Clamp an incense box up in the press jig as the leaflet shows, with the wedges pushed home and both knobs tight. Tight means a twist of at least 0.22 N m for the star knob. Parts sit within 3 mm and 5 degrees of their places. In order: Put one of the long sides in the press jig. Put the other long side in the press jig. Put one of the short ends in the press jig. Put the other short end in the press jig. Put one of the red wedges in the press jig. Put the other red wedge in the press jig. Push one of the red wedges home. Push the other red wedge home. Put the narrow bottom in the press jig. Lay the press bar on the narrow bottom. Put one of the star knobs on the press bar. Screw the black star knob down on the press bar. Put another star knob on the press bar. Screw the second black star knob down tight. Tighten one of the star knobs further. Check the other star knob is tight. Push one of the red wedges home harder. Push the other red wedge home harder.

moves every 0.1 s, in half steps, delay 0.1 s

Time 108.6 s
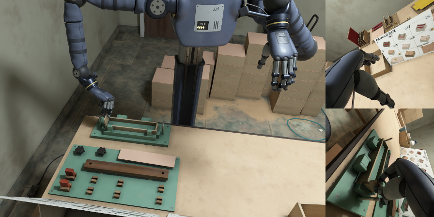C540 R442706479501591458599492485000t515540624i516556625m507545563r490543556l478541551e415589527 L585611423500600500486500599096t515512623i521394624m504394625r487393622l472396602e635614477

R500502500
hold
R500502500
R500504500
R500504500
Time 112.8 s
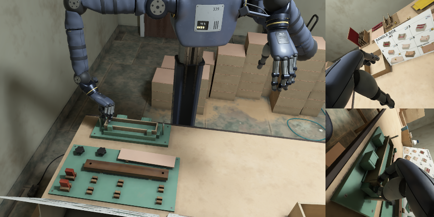C540 R442714479501591458599492485000t515538624i516557625m507545563r490543556l478541551e415597526 L585611423500600500486500599096t515512623i521394624m504394625r487393622l472396602e635614477

hold
Rt500496500i500501500m500500502r500498502l500498502
Rr500497503l501498503
Rm500497505r500499506l500499505
Rt500499500m500499504r500500504l500499503
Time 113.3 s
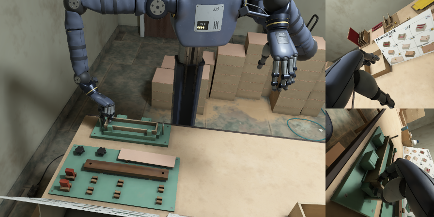C540 R442714479501591458599492485005t515533624i516561625m507545564r490541558l478540553e415597526 L585611423500600500486500599096t515512623i521394624m504394625r487393622l472396602e635614477

R502496501i500501500m499499507r500500503
R500490500r500500502l500500502
R500484500m500500505r500500502l501500502
R502478501m500500502r500500502
R502470501i500499500m500500502r500500502l501500502
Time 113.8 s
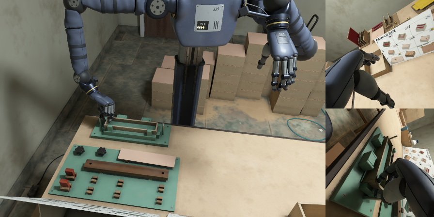C540 R442712479501591458599492485005t515533624i516562625m506543572r490540563l478539557e415595526 L585611423500600500486500599096t515512623i521394624m504394625r487393622l472396602e635614477

R502466501r500500502
R504466500r500500502l500500502
R505468498
R504480497
hold
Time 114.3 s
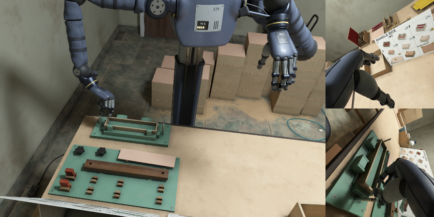C540 R443703479501591458599492485004t515533624i516561626m506543574r490540566l479539559e415587527 L585611423500600500486500599096t515512623i521394624m504394625r487393622l472396602e635614477

R500500500
hold
hold
R500498500
R499496497
R498494495
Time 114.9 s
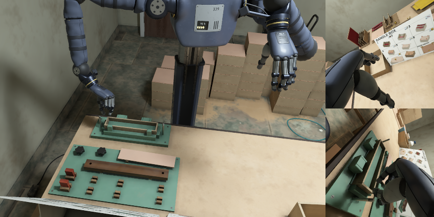C540 R443702479501591458599492485004t515533624i516561626m506543574r490540566l479539560e415586527 L585611423500600500486500599096t515512623i521394624m504394625r487393622l472396602e635614477

R498492492
R496488486500502500500
R496486482500506500500
R496486475500510500500
R494486469500512500500
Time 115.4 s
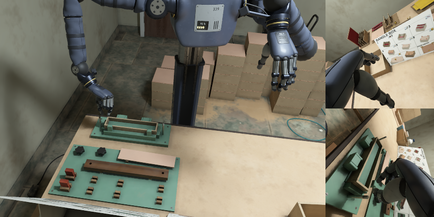C540 R442699475500591458598492482004t515533624i516561626m506543574r490540566l479539560e416584527 L585611423500600500486500599096t515512623i521394624m504394625r487393622l472396602e635614477

R490490465501516498500
R488492459501518498500
R486496456501522498500
R482498449500526500500
R482500446500528500500
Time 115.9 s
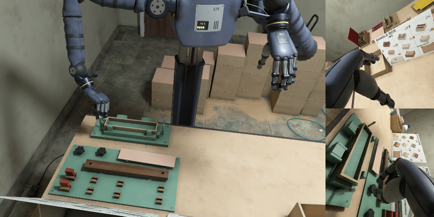C540 R438697464494591460593491465004t515533624i516561626m506543574r490540566l479539560e415585527 L585611423500600500486500599096t515512623i521394624m504394625r487393622l472396602e635614477

R484498443501532498500t500496500i499503500
R484498443503534499500t500491500i499509500
R484498443502534501500t500491500
R482498442500534500500
R483498445501534498500
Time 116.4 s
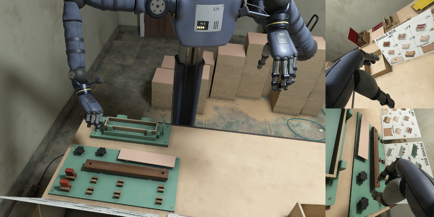C540 R433697449482592465578491438016t515525624i515569626m506543574r490540566l479539560e415590526 L585611423500600500486500599096t515512623i521394624m504394625r487393622l472396602e635614477

R487498454501528498500
R492498466500520500500
R492498473499516502500
R492498473500514500500
R491498475500514500500
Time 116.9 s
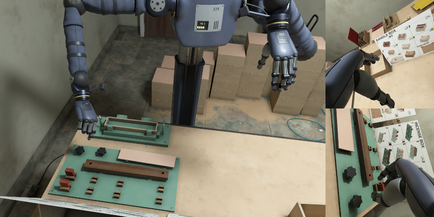C540 R429697439476592470563491423018t515523624i515570626m506543574r490540566l479539560e415597525 L585611423500600500486500599096t515512623i521394624m504394625r487393622l472396602e635614477

R492500477502512501500
R493500480500512500500
R493498480500512500500
R493498480499514502500
R493498480499514502500
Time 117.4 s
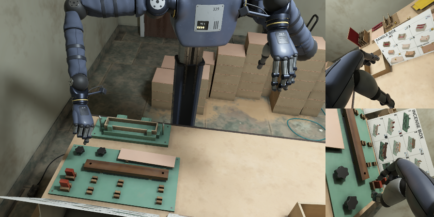C540 R427697433474593475554492416018t515523624i515570626m506543574r490540566l479539560e415601524 L585611423500600500486500599096t515512623i521394624m504394625r487393622l472396602e635614477

R489498474497516501500
R485498457500524500500e507516472
R483500445503532499500
R484498438501534498500e514520453
R484504443503534499500
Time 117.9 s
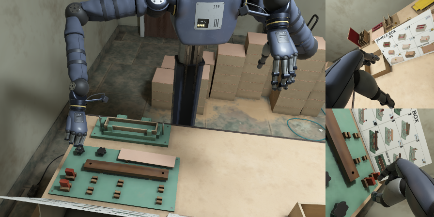C540 R423697423469593482533493406018t515523624i515570626m506543574r490540566l479539560e416605518 L585611423500600500486500599096t515512623i521394624m504394625r487393622l472396602e636613478

R482500437500534500500
R486512442502532501500e524528445
R485516444502530501500
R488518448500526500500
R491522458500522500500
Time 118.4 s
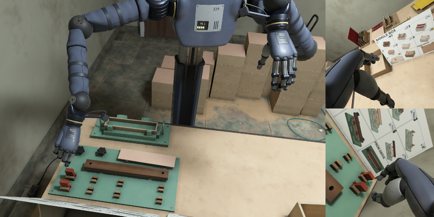C540 R418700407466594493504494400018t515523624i515570626m506543574r490540566l479539560e422612503 L585611423500600500486500599096t515512623i521394624m504394625r487393622l472396602e635614477

R493522464500520500500
R493520467500516500500
R495520472500512500500
R495518477500508500500
R495514481500506500500
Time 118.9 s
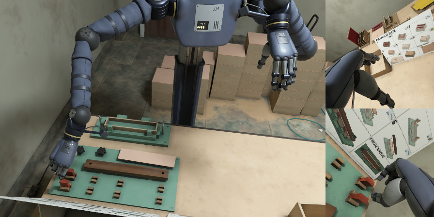C540 R416706398466594499489495401018t515523624i515570626m506543574r490540566l479539560e430619492 L585611423500600500486500599096t515512623i521394624m504394625r487393622l472396602e635614477

R496510486
R497506489
R497504494
hold
hold
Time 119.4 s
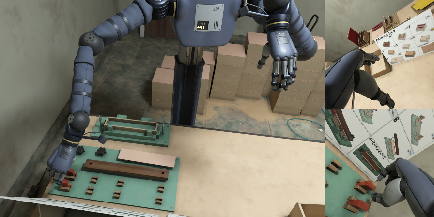C540 R415708395466594500487495401018t515523624i515570626m506543574r490540566l479539560e435622488 L585611423500600500486500599096t515512623i521394624m504394625r487393622l472396602e635614477

R500500500
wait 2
R500506500e496510503
R502512501
R502516501
R503516499
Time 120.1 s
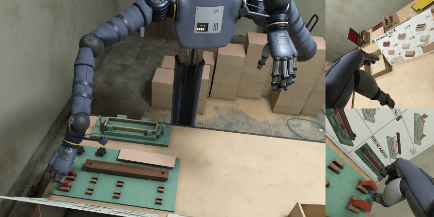C540 R415710395466594499487495401018t515523624i515570626m506543574r490540566l479539560e434624488 L585611423500600500486500599096t515512623i521394624m504394625r487393622l472396602e635615477

R502518501
R500516500
R500512500
R500508500
hold
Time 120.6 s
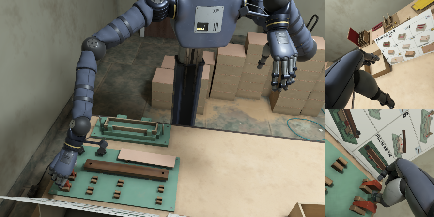C540 R416714395466594499487495401018t515523624i515570626m506543574r490540566l479539560e437627487 L585611423500600500486500599096t515512623i521394624m504394625r487393622l472396602e635614477

hold
Rt500505500i500495500
Ri500494500
Rt500505500
Rt500504500i500494500
Rt500504500i500494500
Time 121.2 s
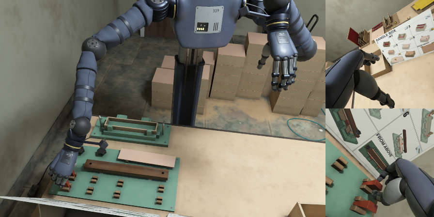C540 R416714395466594499487495401011t515528624i515565626m506543574r490540566l479539560e437627487 L585611423500600500486500599096t515512623i521394624m504394625r487393622l472396602e635614477

Rt500504500i501494500
Rt500504500i501494500
Rt500504500i501494500
Rt500501500i500497499
Rt501505498i501494497m500500499r500500499l500500499
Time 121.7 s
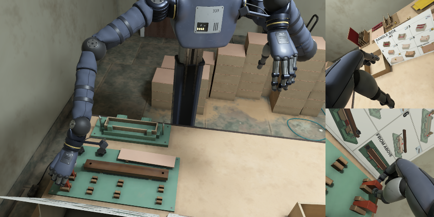C540 R416714395466594499487495401004t515532625i516558626m506543574r490540566l479539560e437627487 L585611423500600500486500599096t515512623i521394624m504394625r487393622l472396602e635614477

Rt501509497i501491496m500500497r500500497l501500497
Ri501492497
Rm500500497r500500497
Rm500500497r500500497l501500497
Rm500500497
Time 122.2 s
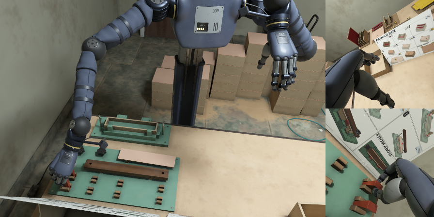C540 R415714395466594499487495401003t515533624i516557625m506544571r490540563l479539557e437627487 L585611423500600500486500599096t515512623i521394624m504394625r487393622l472396602e635614477

R501496503m500500497r500500497
R502490501m500500497r500501497l500500498
R500486500
R502482501m500500497r500501497l500501498
R502478501
